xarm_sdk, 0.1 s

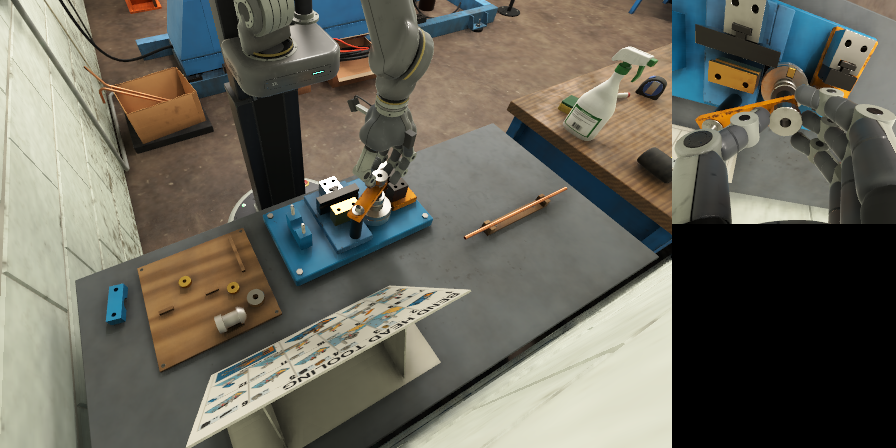R 531 67 172, 0 0 -100, -25 97 0, 32, tips 0 -27 175, 30 20 176, 0 28 178, -30 20 176. Base. Camera 967 -286 729, -51 29 -81, 47 88 2
arm.set_servo_cartesian([531.5, 67.1, 171.5, 179.9, -0.1, -165.6])
arm.set_gripper_position(178)
arm.move_thumb(0.0, -27.0, 175.1)
arm.move_index(30.3, 19.6, 175.6)
arm.move_middle(0.0, 28.2, 177.9)
arm.move_ring(-30.3, 19.7, 175.6)
base.move(0.0, 0.0, 0.0)

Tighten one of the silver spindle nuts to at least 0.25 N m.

arm.set_servo_cartesian([531.6, 69.7, 172.4, 179.9, -0.1, -191.5])
arm.set_gripper_position(94)
arm.move_thumb(0.0, -9.7, 169.1)
arm.move_index(30.3, 16.3, 174.7)
arm.move_middle(0.0, 13.7, 174.0)
arm.move_ring(-30.3, 16.5, 174.7)
